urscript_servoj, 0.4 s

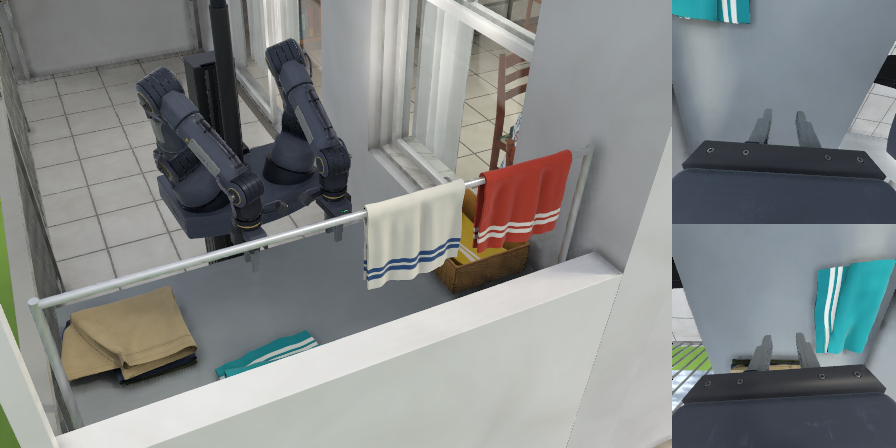R joints -13 31 -5 97 -21 57 111, 475 -176 1012, 0 0 -100, 100 0 0, 34. L joints -55 49 -51 92 20 59 -87, 476 62 1013, 0 0 -100, -100 0 0, 34. Torso joints 568. Base. Camera 1733 -668 2143, -69 40 -60, 51 86 0
servoj([-0.2266, 0.5338, -0.0882, 1.6955, -0.3641, 1.0018, 1.9342]) # right
rq_move(176) # right
servoj([-0.9607, 0.8607, -0.8910, 1.6095, 0.3496, 1.0233, -1.5169]) # left
rq_move(176) # left
set_torso([0.568])
set_base([0.000, 0.000, 0.0000])

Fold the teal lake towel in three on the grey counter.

servoj([-0.2291, 0.5373, -0.0884, 1.6922, -0.3653, 1.0037, 1.9367]) # right
servoj([-0.9568, 0.8603, -0.8900, 1.6088, 0.3507, 1.0223, -1.5198]) # left
set_base([-0.011, -0.018, -0.0861])
